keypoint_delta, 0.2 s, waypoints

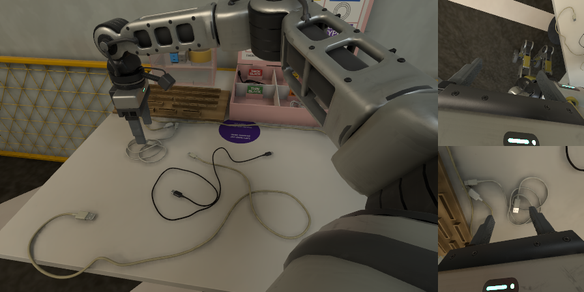R -189 321 421, 0 100 0, 6 0 -100, 70. L -377 -48 -146, 0 100 0, 77 0 64, 110. Base. Head -40 42. Camera 363, 0 67 74, 100 0 0

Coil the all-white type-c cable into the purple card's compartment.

R502504499500501500500501500 L500500500 B500500500
